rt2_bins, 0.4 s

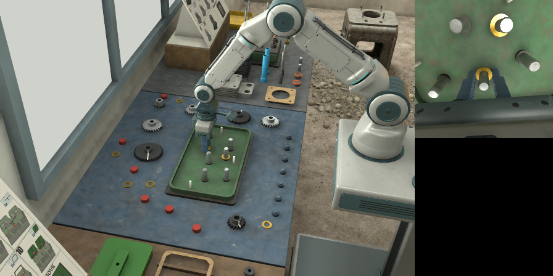R 594 -17 22, 0 0 -100, 0 100 0, 28. Base. Camera 282 1265 1039, 19 -78 -60, -97 -24 1

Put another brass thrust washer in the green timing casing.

0 128 128 128 128 128 128 160 128 128 128
